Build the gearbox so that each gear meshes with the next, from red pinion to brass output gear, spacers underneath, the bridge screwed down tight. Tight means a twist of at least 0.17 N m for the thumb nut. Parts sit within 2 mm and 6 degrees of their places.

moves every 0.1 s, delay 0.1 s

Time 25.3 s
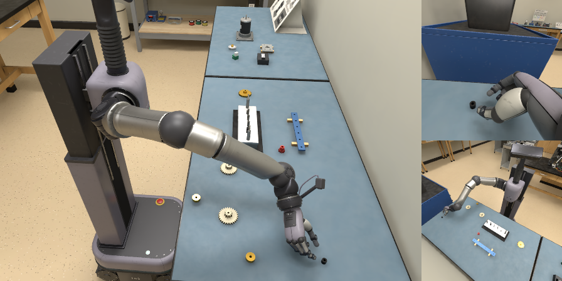C542 R567688350562573471458500409014t513521605i513558606m505537563r492534555e482625393

R512513495
R510511496
R509510496
R507508497
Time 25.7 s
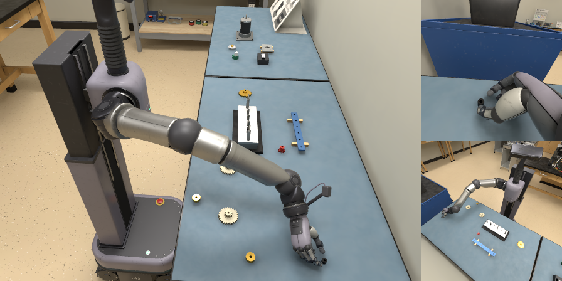C542 R571693348562573471458500409014t513521605i513558606m505537563r492534555e486632395

R505505499
hold
hold
Rt500505500i500494500
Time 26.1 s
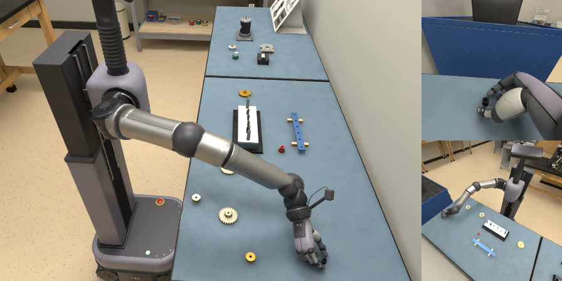C542 R573694347562573471458500409014t513521604i513558606m505537563r492534555e487636397

Rt500506500i501493500
Ri501492499
Rt500505500i501492499
R499499500t499504500i500494500
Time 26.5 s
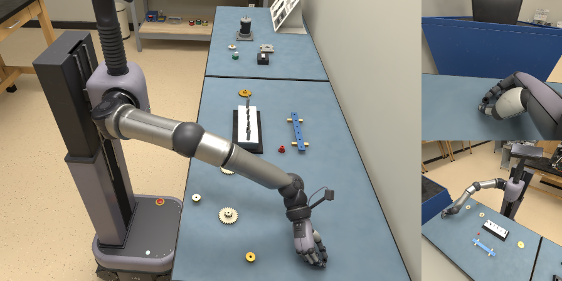C542 R573694347563572471458500409005t513526605i514550605m505537563r492534555e487636397

Rt499503500i500497500
Rt500504498i501497498m500500499
Rt500505498i501497498m500500497r500500498
Rt500507498i501494498
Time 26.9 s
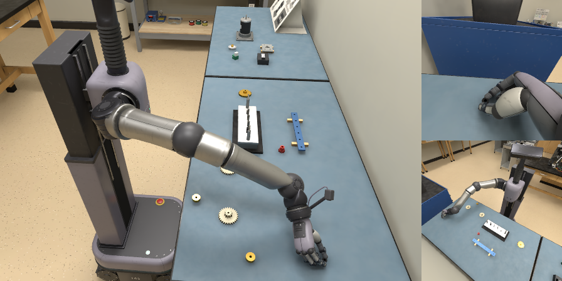C542 R573694347563572471458500409003t513527605i514548605m505537562r492534555e487636397

Rm500500497r500500497
Rm500500497
hold
hold
R499491501r500501499
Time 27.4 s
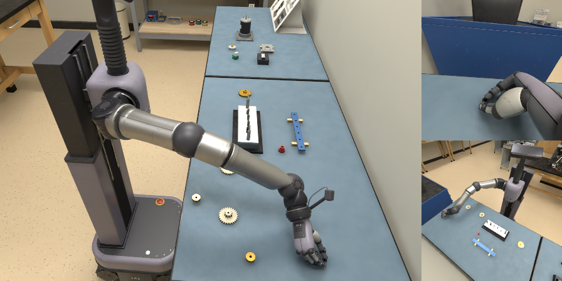C542 R573694347562572471458500409002t513527604i514548606m505537558r492534552e487636397

R499482503
R497475510
R493472519500499500500
R489473534500497500500
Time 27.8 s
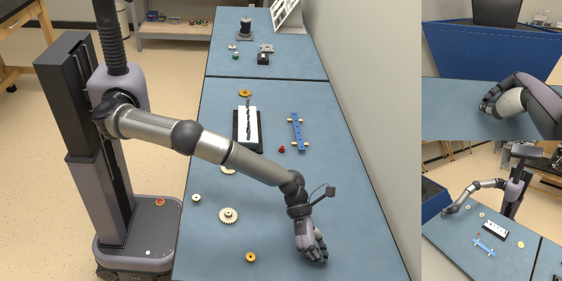C542 R573690348563572471458500409002t513527604i514548606m505537558r492535551e486633396

R485475546500496500500
R482476555500496500500
R481477559500496500500
R480477561500495500500
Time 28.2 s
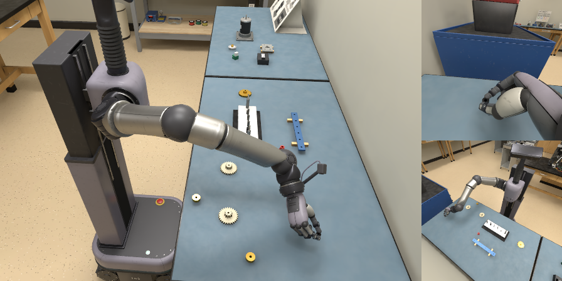C542 R569682361564572473461500408002t513527604i514548606m505537558r492535551e482621396

R481478561500495500500
R481478561500495501500
R481479562500495501500
R480480562500495501500
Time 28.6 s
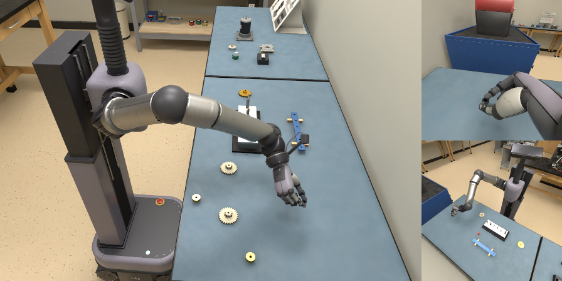C542 R563675381565572477466500406002t513527604i514548606m505537558r492535551e477610400

R480482562500495500500
R480485563500495500500
R480487563500495500500
R481489564500495500500
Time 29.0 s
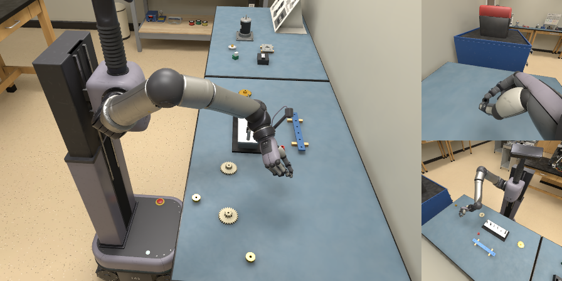C542 R556669402566572481472500404002t513527604i514548606m505537558r492535551e475602406

R480491564500495500500
R480494564500495500500
R480496564499495500500
R480498564500495500500
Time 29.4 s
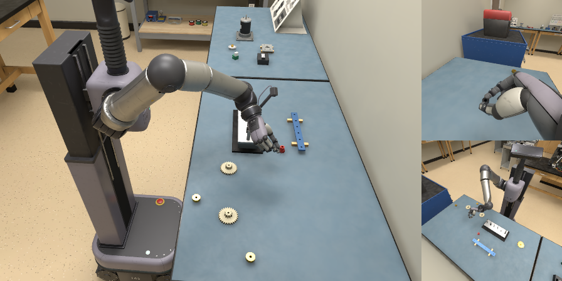C542 R550666423568572485478500403002t513527604i514548606m505537558r492535551e475598415

R480500564500495501500
R480501563500495501500
R480502563500495500500
R480502563500495500500
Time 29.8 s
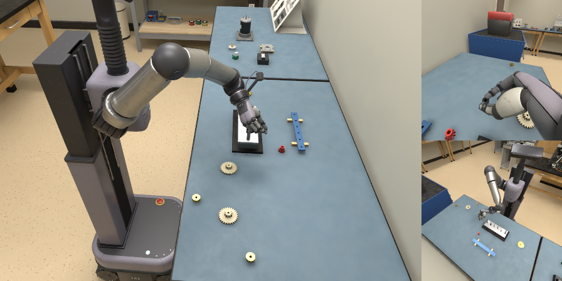C542 R543665445568572488483500401002t513527604i514548606m505537558r492535551e476597426

R481502561500495500500
R483503554500496500500t502506499
R486504545500496500500
R490507531
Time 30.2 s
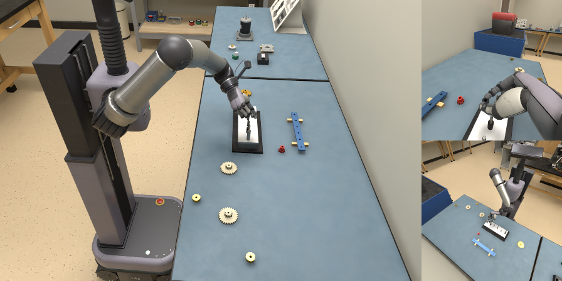C542 R538666463569572492488499401002t513527604i514548606m505537558r492535551e477598439

R494510519
hold
hold
R499501501
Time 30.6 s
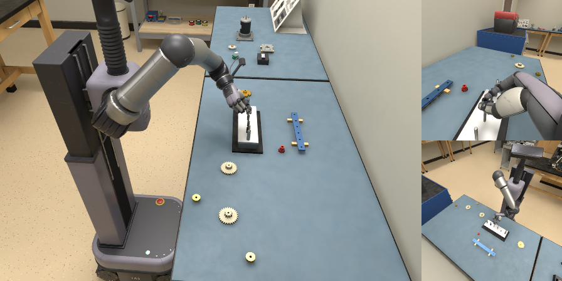C542 R535669473569572493491499400002t514527605i514548606m505537558r492535551e478600445

hold
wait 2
R499502500499500501500
R499505500498500501500t499506498
R499507500
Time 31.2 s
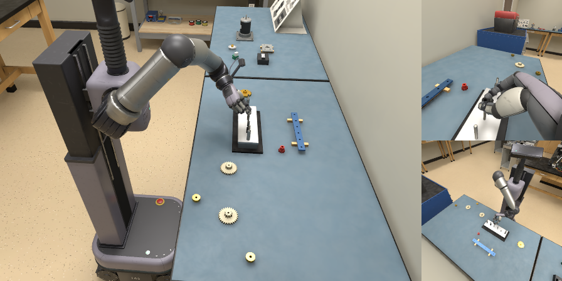C542 R535670474568573493491499400002t514527605i514548606m505537558r492535551e478600445

R500507500
R500507500
R500506500
hold
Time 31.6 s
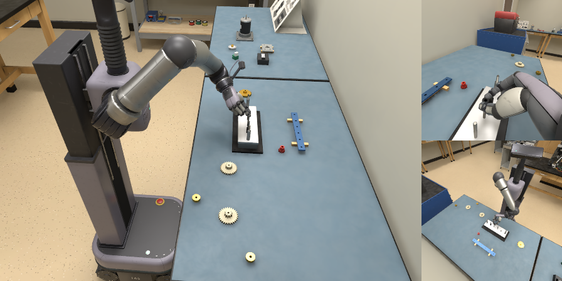C542 R535672474568573492491498400002t513527605i514548606m505537558r492535551e479601446

hold
R499500500
hold
hold
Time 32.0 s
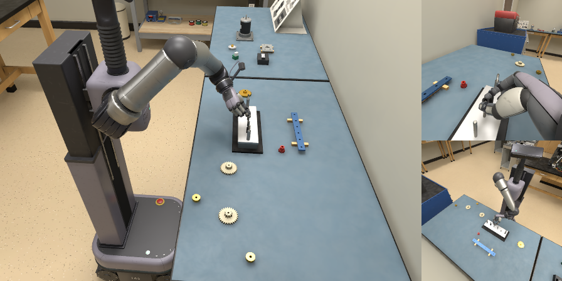C542 R535673474568573492491498400002t513527605i514548606m505537558r492535551e480602447

R500507500
R500514500
R500521500
R499522501
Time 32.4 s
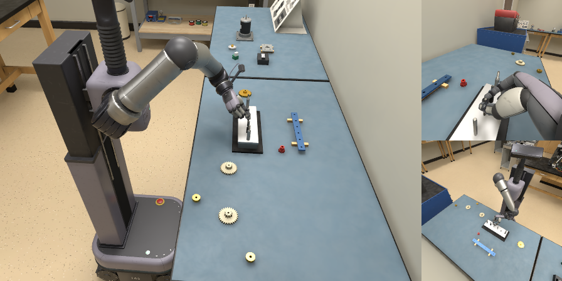C542 R535676474568573492491498400002t513527605i514548605m505537558r492535551e480602447

R499519500
R499515500
R499511500
R500509500
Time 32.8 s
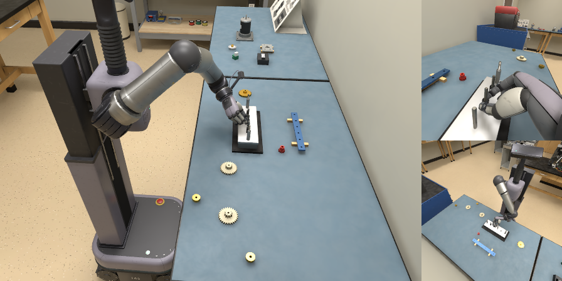C542 R535682474568573492491498400002t513527605i514548606m505537558r492535551e482606449

R500506500t501506499
Rt501505499i500496499
Rt500502500i500499500
Rt499499500i500501500
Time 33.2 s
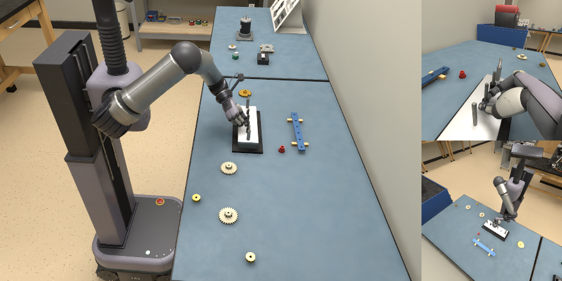C542 R535684474568573492491498400003t514527605i513548606m505537558r492535551e483607450

R500499500t499498500i500502500
Rt499496500i500503500
Rt500495500i500504500
Rt499495500i499505500m500500502r500500502
